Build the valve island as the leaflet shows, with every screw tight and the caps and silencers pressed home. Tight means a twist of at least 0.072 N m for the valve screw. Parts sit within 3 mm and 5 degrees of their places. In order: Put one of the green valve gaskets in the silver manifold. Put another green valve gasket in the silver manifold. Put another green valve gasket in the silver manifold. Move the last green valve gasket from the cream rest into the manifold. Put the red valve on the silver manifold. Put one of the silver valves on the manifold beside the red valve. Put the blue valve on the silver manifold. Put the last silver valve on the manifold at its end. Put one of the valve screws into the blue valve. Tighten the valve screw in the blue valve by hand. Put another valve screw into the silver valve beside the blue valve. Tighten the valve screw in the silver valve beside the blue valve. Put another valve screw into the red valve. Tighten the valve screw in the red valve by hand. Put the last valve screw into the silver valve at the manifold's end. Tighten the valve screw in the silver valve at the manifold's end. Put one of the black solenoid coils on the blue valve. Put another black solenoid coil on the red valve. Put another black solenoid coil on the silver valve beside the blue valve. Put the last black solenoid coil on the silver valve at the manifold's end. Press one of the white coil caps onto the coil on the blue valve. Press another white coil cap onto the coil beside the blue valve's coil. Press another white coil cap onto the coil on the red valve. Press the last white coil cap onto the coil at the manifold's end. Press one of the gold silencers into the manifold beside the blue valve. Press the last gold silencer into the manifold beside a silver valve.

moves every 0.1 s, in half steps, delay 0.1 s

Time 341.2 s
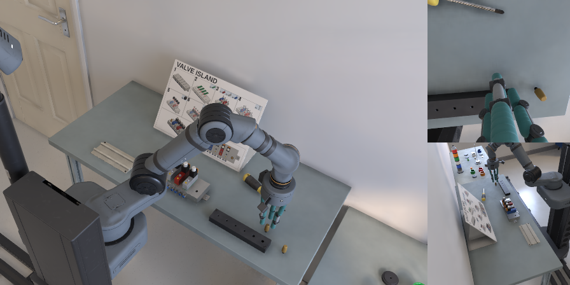C544 R570788458501600500599499513028e518686460

R502526501
R500528500
R500526500
R500522500
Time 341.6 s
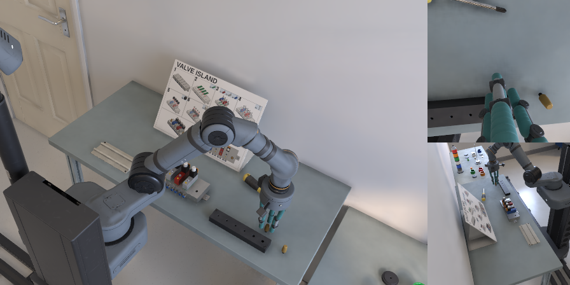C544 R570794458500600500599500513028e520689460

R500514500
R500508500
hold
hold
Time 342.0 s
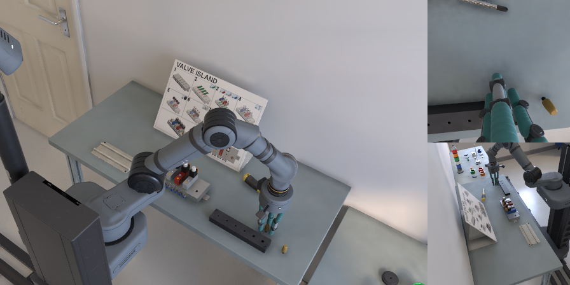C544 R570796458501600500599499513028e521690460

R500498500500500500472
hold
hold
hold
hold
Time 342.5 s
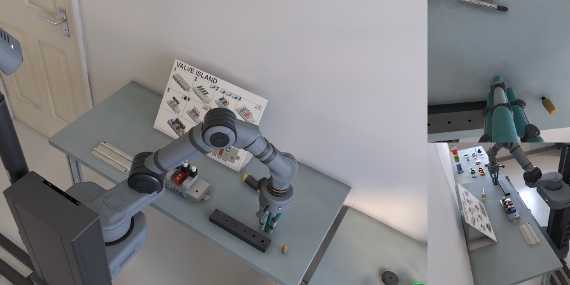C544 R570796458501600500599499513016e521690460

hold
hold
hold
hold
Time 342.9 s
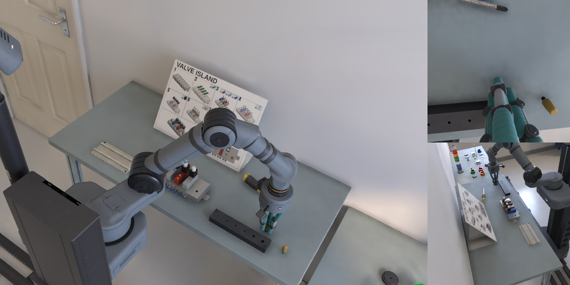C544 R570796458501600500599499513015e521690460

hold
R500482500
R497460501
R489434506
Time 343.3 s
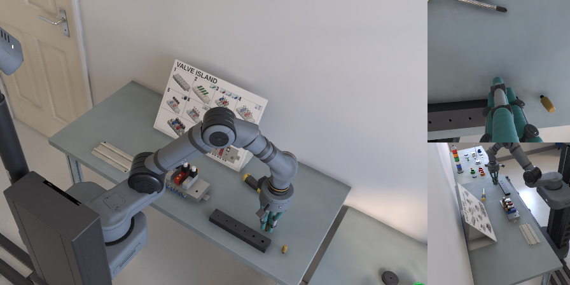C544 R570792458501600500599499513014e519688460

R478418513
R455422527
R433438542
R416462552499498502500
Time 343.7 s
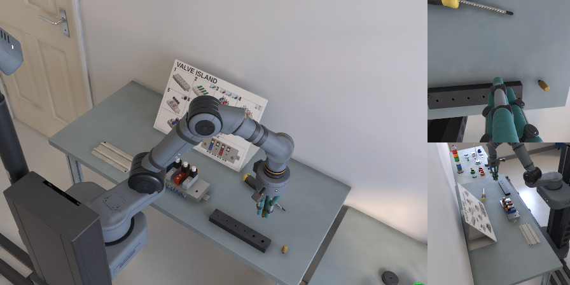C544 R561776464502600500599498513014e506679463

R407484555
R404494556
R404496556
R404496556500498504500
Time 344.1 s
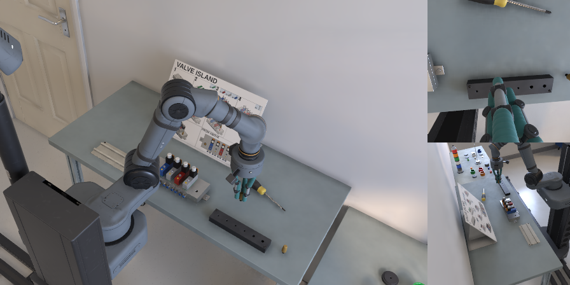C544 R544774474502600500599498514014e492675468

R406494557
R406494557499498502500
R404496556
R404496556
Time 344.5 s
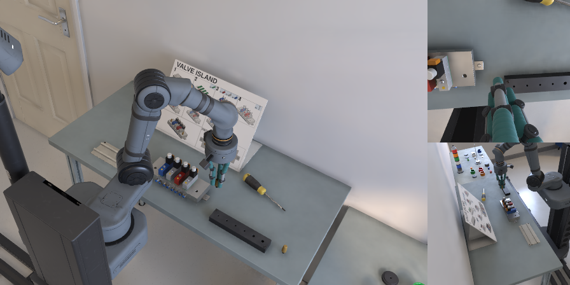C544 R523772486502600500599498515014e474671473

R407494555501498503500e428494514
R408494556e431496511
R407494555e433498505
R407494555499498502500
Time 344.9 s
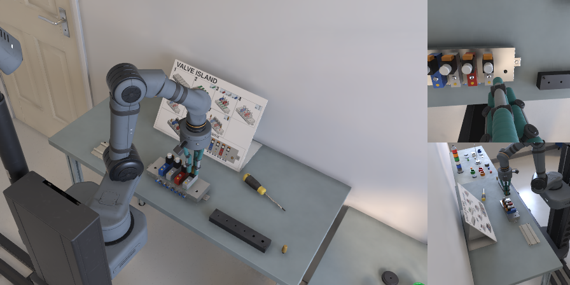C544 R503771499501600500599499516014e457670475

R407494555
R408496557502498501500
R408500556502498501500
R414518552
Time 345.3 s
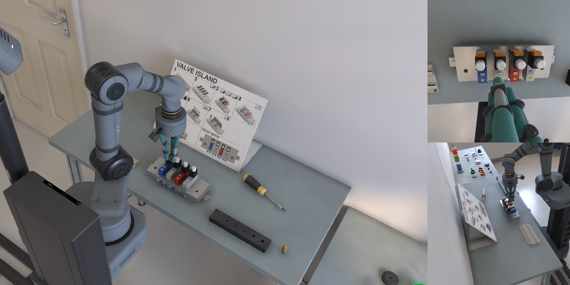C544 R480770512501600500599499517014e442670475

R426540543
R457560526
R486566507
R501554498
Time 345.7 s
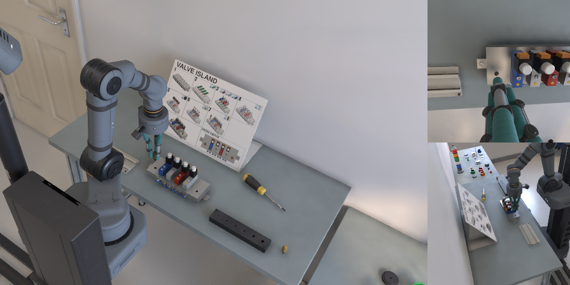C544 R469782519501600499598499517014e442671482

R503534499
R503516499
hold
hold
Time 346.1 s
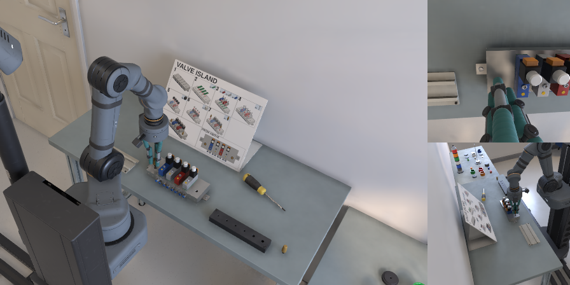C544 R470787518501600500598499517014e444671485

hold
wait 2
R499504502
R499508502
R499508502
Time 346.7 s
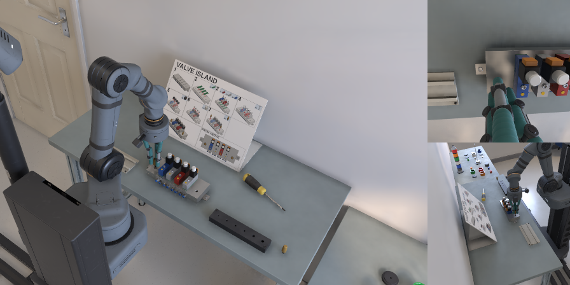C544 R470787518501600500599499517014e444671485

R499508502
R500508500
R500510500
R500510500
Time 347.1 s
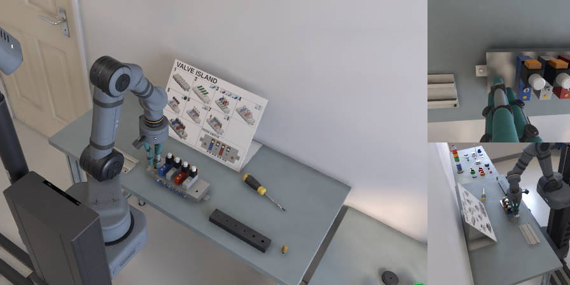C544 R470789519501600500598499517014e446672487

R500510500
R500510500
R500510500
hold
